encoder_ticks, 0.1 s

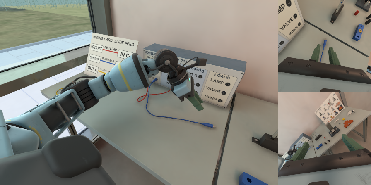R joints 131 121 -13 132 -52 90 56, 191 -402 412, 91 4 -42, -15 -89 -42, 110. L joints 94 43 -49 95 -94 72 -20, 613 168 97, 32 -60 -73, -88 -47 1, 28. Torso joints 357. Base. Head 45 36. Camera 193 62 424, 57 57 -59, 70 -71 0
3541,3423,1898,3556,1452,3068,2686,110,3117,2537,1491,3131,982,2869,1823,28,357,0,0,2048,2558,2461

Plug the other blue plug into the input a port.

3541,3423,1898,3556,1452,3068,2686,110,3100,2520,1484,3109,985,2855,1778,28,358,0,0,2048,2557,2461
